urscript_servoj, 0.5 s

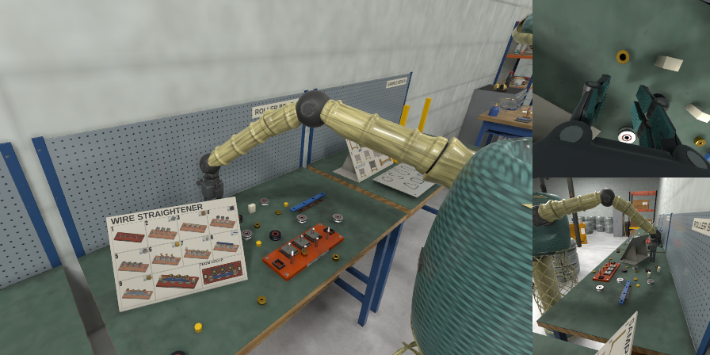R joints 107 6 12 57 -17 -53 28, 971 -228 84, -1 0 -100, -35 -94 1, 45. Torso joints 774. Base. Camera 290 603 808, 41 -79 -46, -88 -47 2
servoj([1.8725, 0.1113, 0.2063, 0.9863, -0.2945, -0.9267, 0.4947])
rq_move(151)
set_torso([0.774])
set_base([0.000, 0.000, 0.0000])

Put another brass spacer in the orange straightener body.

servoj([1.7312, 0.0832, 0.2208, 0.7195, -0.2765, -1.0327, 0.4531])
set_base([0.000, 0.000, -0.0001])
